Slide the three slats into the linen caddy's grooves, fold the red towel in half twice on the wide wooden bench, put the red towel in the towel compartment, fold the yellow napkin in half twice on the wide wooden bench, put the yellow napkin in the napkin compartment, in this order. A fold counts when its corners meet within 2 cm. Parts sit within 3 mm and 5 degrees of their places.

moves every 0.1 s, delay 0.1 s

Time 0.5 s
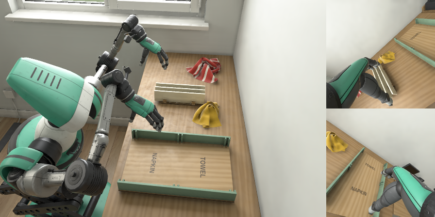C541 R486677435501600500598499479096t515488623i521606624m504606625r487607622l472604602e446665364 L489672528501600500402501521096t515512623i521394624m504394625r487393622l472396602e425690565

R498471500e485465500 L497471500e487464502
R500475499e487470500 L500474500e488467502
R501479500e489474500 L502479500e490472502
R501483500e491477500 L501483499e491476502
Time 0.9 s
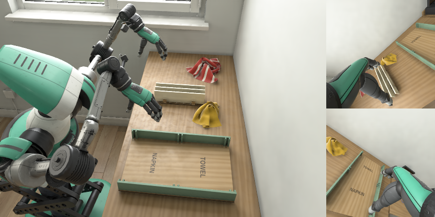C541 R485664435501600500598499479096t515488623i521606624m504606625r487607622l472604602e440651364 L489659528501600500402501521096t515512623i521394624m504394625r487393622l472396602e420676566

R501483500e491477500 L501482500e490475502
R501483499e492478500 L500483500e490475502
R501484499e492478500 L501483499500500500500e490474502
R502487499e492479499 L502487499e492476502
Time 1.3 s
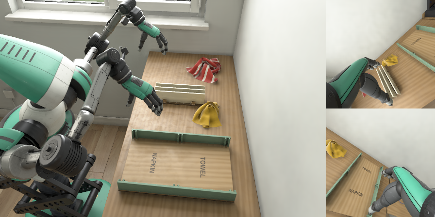C541 R486657435501600500598499479096t515488623i521606624m504606625r487607622l472604602e436641364 L489652528501600500402501521096t515512623i521394624m504394625r487393622l472396602e416664566

R502495499500500501500e495486499 L503495500500500501500e496486502
R502500500 L503499500
hold
hold
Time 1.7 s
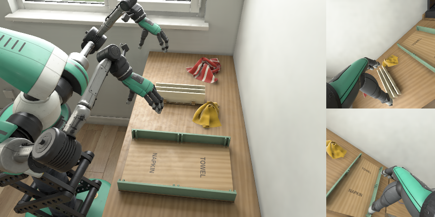C541 R487657435500600500598500479096t515488623i521606624m504606625r487607622l472604602e435638364 L490652528500600500402500521096t515512623i521394624m504394625r487393622l472396602e415660567

hold
hold
R498499500501500500500
R499501501503500501500 L499499500
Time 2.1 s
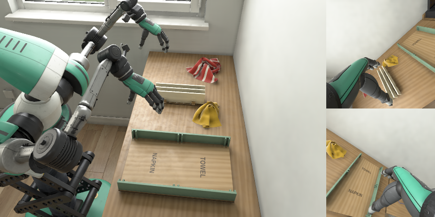C541 R486657435500600500598500479096t515488623i521606624m504606625r487607622l472604602e435638364 L490651528500600500402500521096t515512623i521394624m504394625r487393622l472396602e415660567

R499503503506501502500e498500496
R497505506510501504500e497499494
R494507509514502506500e497502491
R491507511518503508500e496503488
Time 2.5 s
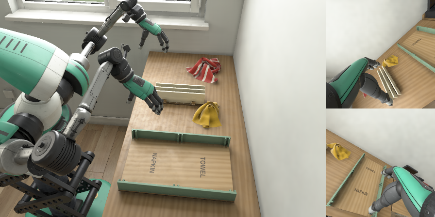C541 R484660439493598518597511478096t515488623i521606624m504606625r487607622l472604602e434638361 L490651528500600500402500521096t515512623i521394624m504394625r487393622l472396602e414660567

R489507513522504510500e495505485
R488505515526506513500e493505482
R485502516530509517500e492506480
R483496517534512520500e490507478
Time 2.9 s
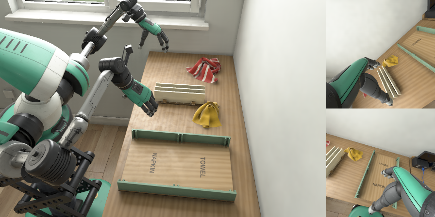C541 R479661446479584551591536478096t515488623i521606624m504606625r487607622l472604602e431641354 L490651528500600500402500521096t515512623i521394624m504394625r487393622l472396602e414660567

R483490517537515524500e488508476
R485483514539518529500e487510476
R489473510541520533500e485510475
R495468503542522538500e483512474
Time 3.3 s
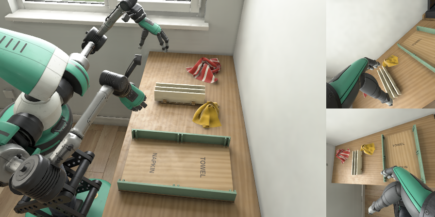C541 R472650455476522595555583495096t515488623i521606624m504606625r487607622l472604602e426645343 L490651528500600500402500521096t515512623i521394624m504394625r487393622l472396602e415661567

R502461495543524542500e480511474
R512462484544526546500e480515475
R522462473544527549500e478515476
R531468461545527552500e475514477
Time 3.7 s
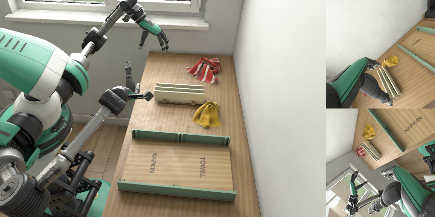C541 R479633448515463592503593537096t515488623i521606624m504606625r487607622l472604602e417649333 L490651528500600500402500521096t515512623i521394624m504394625r487393622l472396602e414660567

R537478450546526554500
R540490440546525555500e473515479 Le500500500
R539504433546525555500
R536519430546525554500
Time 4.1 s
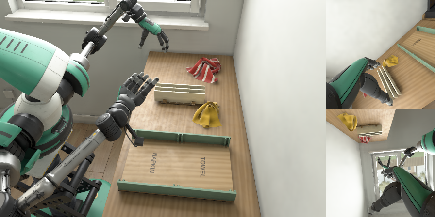C541 R498628422581458541472533590096t515488623i521606624m504606625r487607622l472604602e406655324 L490651528500600500402500521096t515512623i521394624m504394625r487393622l472396602e414660567

R529534430546524552500
R520544432544524549500
R511552437542524546500
R501556445540523543500
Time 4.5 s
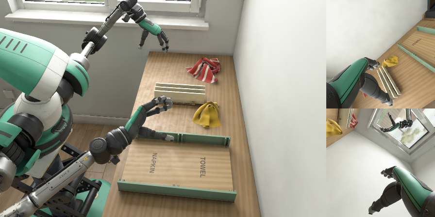C541 R509649391598519497510460591096t515488623i521606624m504606625r487607622l472604602e394660318 L490651528500600500402500521096t515512623i521394624m504394625r487393622l472396602e415660567

R492559453537522540500
R485557462533521537500
R481552470529520533500
R478546477525518529500
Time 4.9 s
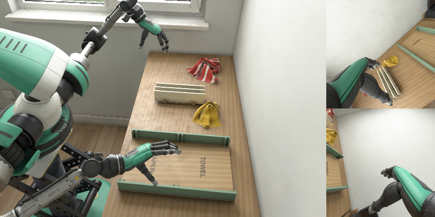C541 R501678372566575495568444547096t515488623i521606624m504606625r487607622l472604602e384665316 L490651528500600500402500521096t515512623i521394624m504394625r487393622l472396602e414660567

R478539483522515525500
R479531488517513520500
R482524492513510516500
R487517495509507512500
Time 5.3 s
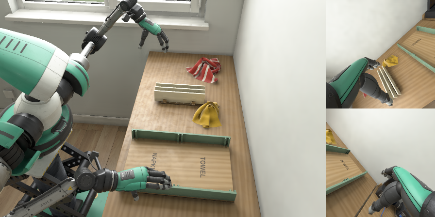C541 R492691368544590505587456523096t515488623i521606624m504606625r487607622l472604602e379667315 L490651528500600500402500521096t515512623i521394624m504394625r487393622l472396602e414660567

R492510497505504507500
R497504499502502503500
hold
hold
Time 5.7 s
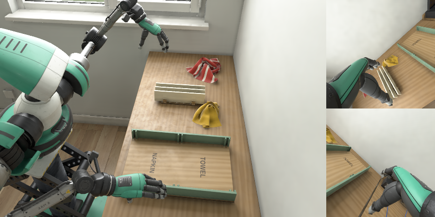C541 R490694368538592508591461517096t515488623i521606624m504606625r487607622l472604602e378668315 L490651528500600500402500521096t515512623i521394624m504394625r487393622l472396602e414660567

R500499500
hold
R500498500
hold
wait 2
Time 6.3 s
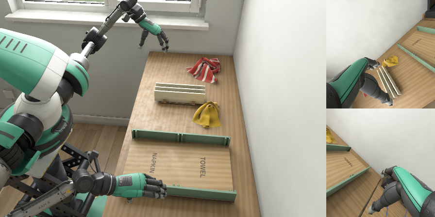C541 R490694368538592508590461518096t515488623i521606624m504606625r487607622l472604602e378668315 L490651528500600500402500521096t515512623i521394624m504394625r487393622l472396602e414660567

B500501498
B498505491
B495511480
B492517468
B490523457
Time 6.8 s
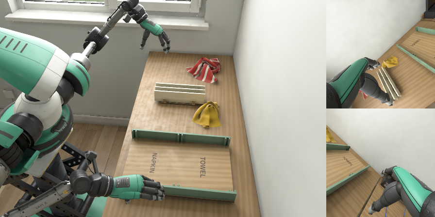C541 R486694365538592506591461514096t515488623i521606624m504606625r487607622l472604602e369668319 L493651525500600500403500525096t515512623i521394624m504394625r487393622l472396602e420660568

B488529447
B486533438
R500500501 B485537431
B484540427
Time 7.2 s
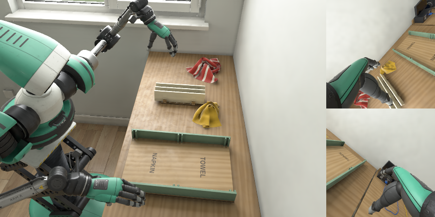C541 R466694361539592498592461496096t515488623i521606624m504606625r487607622l472604602e344668336 L504651516500600500410500543096t515512623i521394624m504394625r487393622l472396602e439660572

B483542424
B483542422
B484542422
B484540426
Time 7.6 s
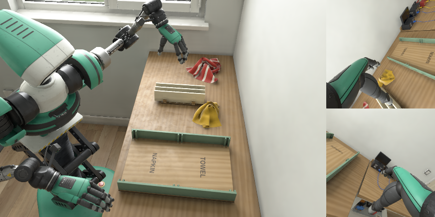C541 R441693360538592489589461475096t515488623i521606624m504606625r487607622l472604602e317668364 L514651503500600500422500563096t515512623i521394624m504394625r487393622l472396602e464660572

B485537431
B486533438
B488529446
B490524455
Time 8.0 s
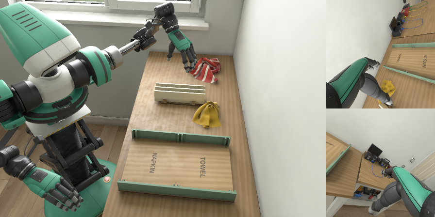C541 R423693363535592483583461460096t515488623i521606624m504606625r487607622l472604602e300668391 L519651492500600500434500575096t515512623i521394624m504394625r487393622l472396602e484660567

B492518466
B494511479
B498505491
hold
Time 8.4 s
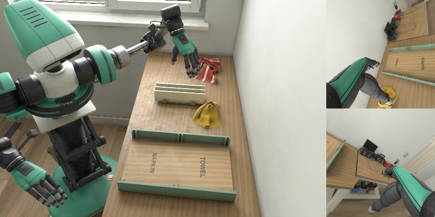C541 R415693366533592480579461453096t515488623i521606624m504606625r487607622l472604602e295668402 L522651486500600500441500581096t515512623i521394624m504394625r487393622l472396602e491660565

hold
hold
hold
L500501503500498500500t500499500i500501500m500501500r500501500l500501500
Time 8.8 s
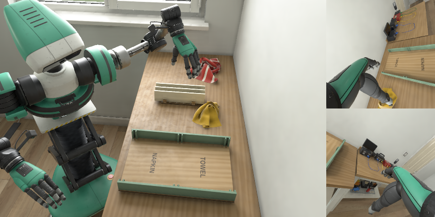C541 R414694366533592480579461453096t515488623i521606624m504606625r487607622l472604602e296668402 L522651485500600500441500581096t515512623i521394624m504394625r487393622l472396602e491660564

L500504504500496500500t500494502i500503501m500502500r500506500l500504502
L500508507500492500500t500498501i500501501r500502500l500501501
L500512511500488500500t500494501i500506501m500507500r500505500l500504502
L500514515500485500500t500495500i500506500m500505500r500505500l500506503
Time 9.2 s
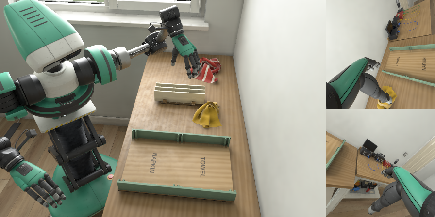C541 R414694366533592480579461453096t515488623i521606624m504606625r487607622l472604602e296668402 L522655488500600499432501573096t515509624i521398625m504397625r487397622l472398604e494670561

L501516516500484500500t500492500i500506500m500507500r500508500e505531489
L501517516501483500500t500490500i500506499m500509500r500511500l500504502e498520502
L500518516501483500500i500509499m500512500r500506500l501507503e492510512
L500517516501483500500i500511500m500512500r500509500l501511503e489505517
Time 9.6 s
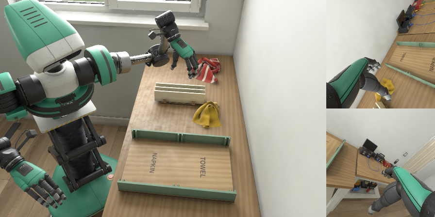C541 R415694366533592480579461453096t515488623i521606624m504606625r487607622l472604602e296668402 L522661494500600499418501557077t515498627i521406626m504406625r488407622l472404607e494680561

L502516516501482500500t500498498i500511500m500511500r500506500l501511502e488502518
L502517516501482500500t500492499i500511500m500511500r500511500e488502518
L501517516500483500500t500488500i500506500m500506500r500512500l500505500e487502518
L501518516500483501500t500488500i500508500m500508500r500512500l500509500e487502516
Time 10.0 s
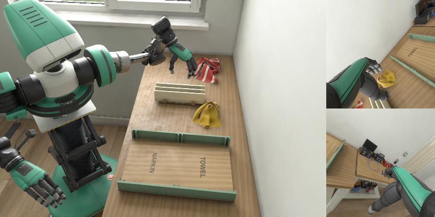C541 R414694366533592480579461453096t515488623i521606624m504606625r487607622l472604602e296668402 L522670502500600499405501530053t515490624i521421625m504421625r488419622l473417609e489682568

L501516516501483500500t500489500i500507500m500507500r500511500l500507500e487499516
L501514515501484500500t500490500i500511500m500511500r500505500l500509500e488498514
L500513513501486500500t500490500i500505500m500505500r500505500l500504500e490498511
L500509509500490500500t500492500i500505500m500505500r500505500l500504500
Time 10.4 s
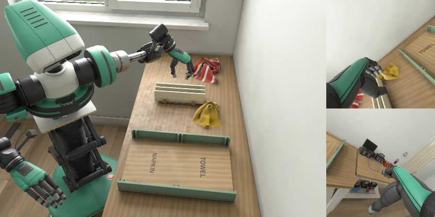C541 R414693366533592480579461453096t515488623i521606624m504606625r487607622l472604602e296667402 L523675508500600499400500509033t515478624i521430626m504430625r488429622l473426609e483682574

L501507505500494500500t500497500i500504500m500504500r500505500l500504500
L501502502i500502500m500501500l500504500e497498503
L500501501t500491498i500506499m500503499
Lt500499500i500501500m500501500l500502500
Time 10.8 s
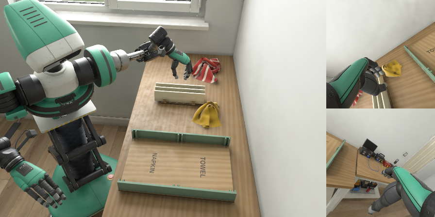C541 R415694366533592480579461453096t515488623i521606624m504606625r487607622l472604602e296667402 L523678510501600499400501501025t515473624i521434625m504433625r488434622l473431609e482682576

Lt500493498i500505499m500503499
Lt500503501i500498500m500500501
L500500499
L500501497500500501500
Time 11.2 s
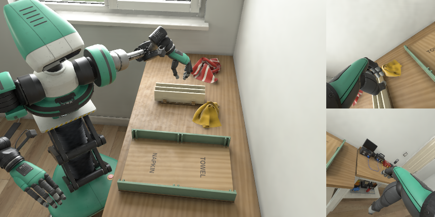C541 R415694366533592480579461453096t515488623i521606624m504606625r487607622l472604602e296667402 L523678510501600500400501502020t515470624i521436625m504435626r488434622l473432609e482682576

L499502494
L499503491499501501500
L499504488499501502500m500500499e506500494
L498505485499501502500
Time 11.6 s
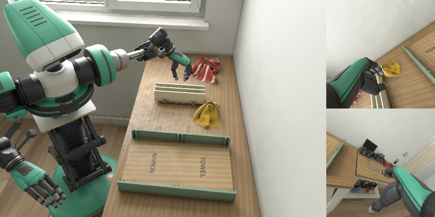C541 R414694366533592480579461453096t515488623i521606624m504606625r487607622l472604602e296667402 L523679507499600499400499502022t515471624i521435625m504434626r488434622l473432609e484681574

L497505482499502502500e509499491
L497506481
L497506479500501502500e510496489
L495506477500501502500
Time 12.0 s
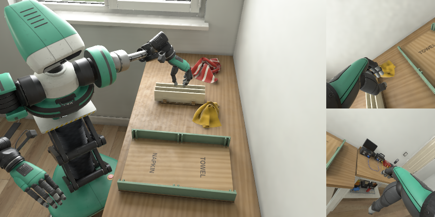C541 R415694366533592480579461453096t515488623i521606624m504606625r487607622l472604602e296668402 L521682498495600498400496504022t515471624i521435625m504435625r488434622l473432609e488679570

L494508477500500502500e509492488
L494510478500500502500
L495508479501499501500e509489489
L495510481502498501500
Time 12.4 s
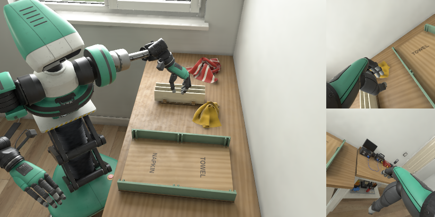C541 R414694366533592480579461453096t515488623i521606624m504606625r487607622l472604602e296668402 L519686488493600499400493504022t515471624i521435625m504435625r488434622l473432609e492675565

L496509482502497501500
L497509486502496500500
L498511491503495500500e504482492
L500511495504493499500e503484493
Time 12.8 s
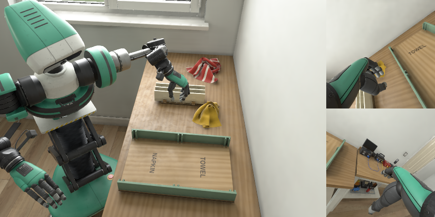C541 R415694366533592480579461453096t515488623i521606624m504606625r487607622l472604602e296668402 L518690482492600503400492498022t515471624i521435625m504435625r488434622l473432609e495668561

L504510500504491498500e502488493
L507511505504489498500e501495495
L509509510503487497500
L511509517503486496500
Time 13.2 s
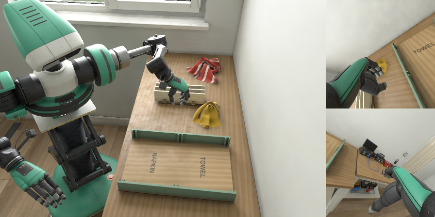C541 R414694366533592480579461453096t515488623i521606624m504606625r487607622l472604602e296667402 L520694483494600507401495484022t515471624i521435625m504435625r488434622l473432609e495665559

Re500500500 L513509523503484496500e483452512
L515508528503482496500e478439514
L522506545503475495500e471439522
L528507566502467495500
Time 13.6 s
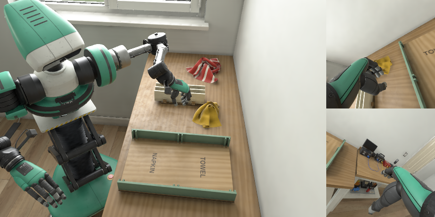C541 R414694366533592480579461452096t515488623i521606624m504606625r487607622l472604602e296668402 L523699487498599512405502470022t515471624i521434625m504434625r488434622l473432609e494655559

L529506578500463494500
L523508577499465495500
L514508564499472496500e474484522
L508508550500477497500e481493517
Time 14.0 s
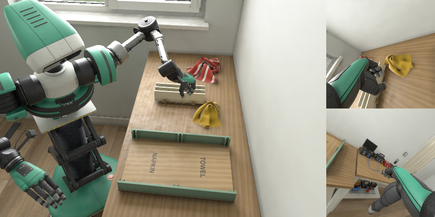C541 R414693366533592480579461453096t515488623i521606624m504606625r487607622l472604602e296668402 L532701515500600509428507431022t515471624i521434625m504434625r488434622l473432609e480644571

L504509546500479498500e482497515
L501510546499480498500e482499516
L499510545499481498500e482500516
L496511543498481498500e483501514
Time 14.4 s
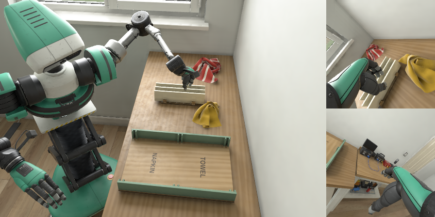C541 R415694366533592480579461453096t515488623i521606624m504606625r487607622l472604602e296667402 L533705533501600507450507414022t515471624i521434625m504434625r488434622l473432609e472643578

L494513538498483499500e484504513
L493511533498484500500e485504512
L492511530498486500500e487504510
L491511526498488500500e488505509
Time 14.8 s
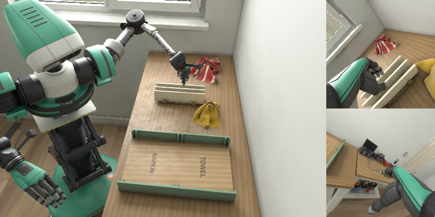C541 R415694366533592480579461453096t515488623i521606624m504606625r487607622l472604602e296668402 L530711550501600503475503403022t515471624i521434625m504434625r488434622l473432609e465644583

L492510522498489500500
L493509517499491501500e492505506
L494507513499493501500
L496506509499496500500
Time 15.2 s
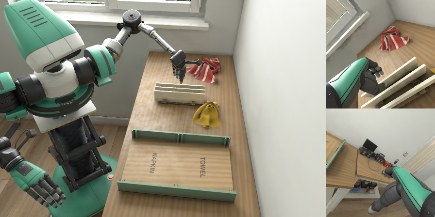C541 R415694366533592480579461453096t515488623i521606624m504606625r487607622l472604602e296668402 L526715558500600500489500401022t515471624i521434625m504434625r488434622l473432609e461646586

L497503505500498500500
L499500502500499500500
L500499500
hold
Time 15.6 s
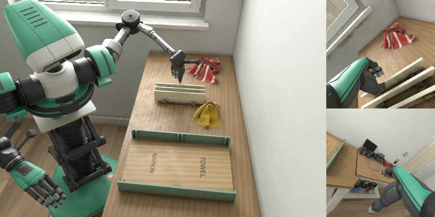C541 R414694366533592480579461453096t515488623i521606624m504606625r487607622l472604602e296668402 L526716559500600500491500400022t515471624i521434625m504434625r488434622l473432609e460646586

hold
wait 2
L500501500
L501503500t500499500i500501500m500501500r500501500l500501500
L501506500t500496499m500501500
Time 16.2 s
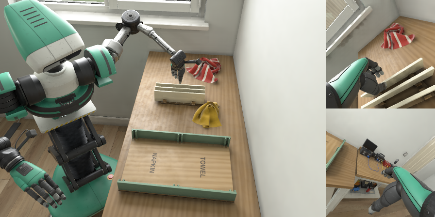C541 R414694366533592480579461453096t515488623i521606624m504606625r487607622l472604602e296668402 L526717559500600500491500400021t515471624i521435625m504435625r488434622l473433609e460646586

L501509501t500499500r500502500l500502500
L501511501t500497499l500501500
L501513500t500493498i500503499m500501499
L501513500t499500500i500499500m500499500
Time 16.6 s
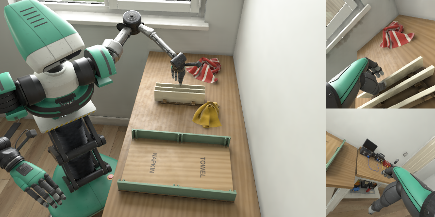C541 R414694366533592480579461453096t515488623i521606624m504606625r487607622l472604602e296668402 L526721559500600500491500400017t515467623i521436625m504436625r488436622l473434609e462647585

L500512500t500496499i500502500m500501500e504505500
L500511500t501493498i500504499m500502500
L500510500t501489496i500506498m500503499
L500507500t500506502i500499501m500500501
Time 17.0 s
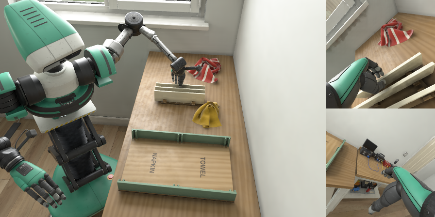C541 R414694366533592480579461453096t515488623i521606624m504606625r487607622l472604602e296668402 L526726559500600500491500400007t516460621i521440624m504437624r488436622l473434609e463648585

L500504500t499510503m500499501
Lt499512504i500497502
Lt500504501i500499500
L500500500
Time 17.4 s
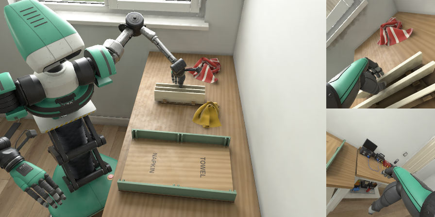C541 R415694366533592480579461453096t515488623i521606624m504606625r487607622l472604602e296668402 L527727559500600500491500400019t515471625i521436626m504436625r488436622l473434609e464648585

hold
hold
Lt500494500i500505500m500505500r500505500l500505500
hold
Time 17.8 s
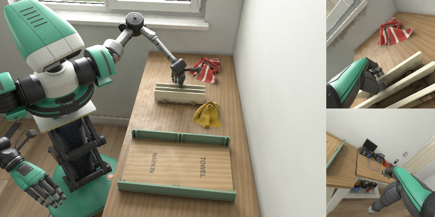C541 R415694366533592480579461453096t515488623i521606624m504606625r487607622l472604602e296668402 L527727559500600500491500400017t515469625i521437625m504437625r488437622l472435609e464648585

Lt500494500i500505500m500505500r500505500l500506500
Lt500495500i500505500m500505500r500505500l500506500
Lt500495500i500505500m500505500r500505500l500506500
Lt500499500i500505500m500505500r500505500l500506500
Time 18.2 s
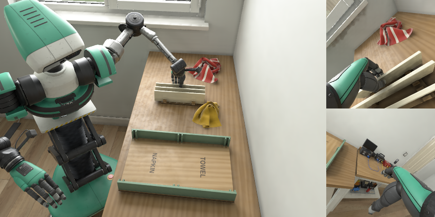C541 R414694366533592480579461453096t515488623i521606624m504606625r487607622l472604602e296668402 L527727559500600500491500400006t515464625i521443626m504443626r488443622l472443609e464648585

Lt500491497i500504499m500502499r500502499
Lt502475489i499510495m500505497r500503499
Lt505461479i499517491m500508495r501505498
Lt506459476i499520490m501510494r501505498l501503499
